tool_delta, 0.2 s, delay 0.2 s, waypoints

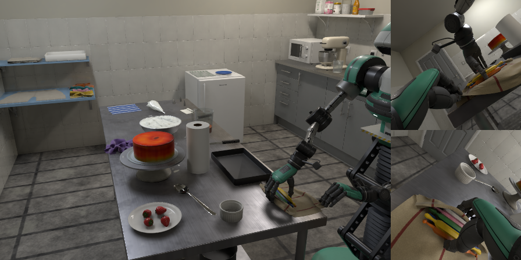R 340 737 1219, -1 100 -1, -95 -2 -31, 68, tips 16 7 125, 21 90 126, 4 90 125, -13 89 122, -28 88 109. L 493 725 1164, -81 58 -11, 57 82 8, 0, tips 14 -45 124, 21 -51 126, 3 -50 126, -12 -47 122, -28 -49 109. Base. Camera 1594, 0 34 94, 100 1 0

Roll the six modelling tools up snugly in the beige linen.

R500507500500500500484t500513499i500493500m500493499r500494500l500497500 L500500500500501500501t506467482i498521490m502511494l501499501 B500500500
